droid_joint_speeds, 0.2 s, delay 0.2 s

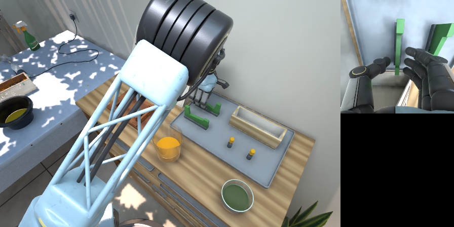R joints 63 49 25 85 -24 52 -157, 581 -559 64, 0 0 -100, -59 81 0, 34, tips 0 -29 175, 30 28 178, 0 28 178, -30 28 178. Torso joints 516. Base. Camera -10 -265 756, 62 -13 -78, -25 -97 -4

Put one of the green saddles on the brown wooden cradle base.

[0.00, 0.00, 0.00, 0.00, 0.00, 0.00, 0.00, 0.78, 0.000, -0.008, 0.006, 0.000, -0.002, 0.001, 0.000, -0.002, 0.001, 0.000, -0.002, 0.001, 0.000, 0.000, 0.000, 0.00]
